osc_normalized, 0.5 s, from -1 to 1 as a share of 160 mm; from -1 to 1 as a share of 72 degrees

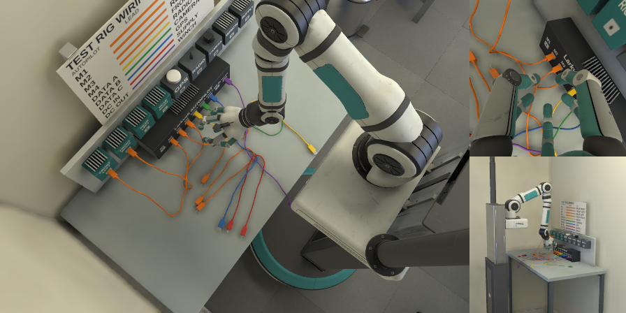R 501 117 966, 56 46 -69, 30 -89 -34, 52, tips 0 -34 147, 32 -10 147, 20 27 147, -20 27 147, -32 -11 147. Base. Camera 192 420 2126, 16 -24 -96, -79 -61 2

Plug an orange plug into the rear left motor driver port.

[-0.297, 0.358, -0.086, -0.011, -0.064, 0.420, 0.35, 0.000, 0.000, 0.000, 0.000, 0.000, 0.000, 0.000, 0.000, 0.000, 0.000, 0.000, 0.000, 0.000, 0.000, 0.000, 0.000, 0.000, 0.000]
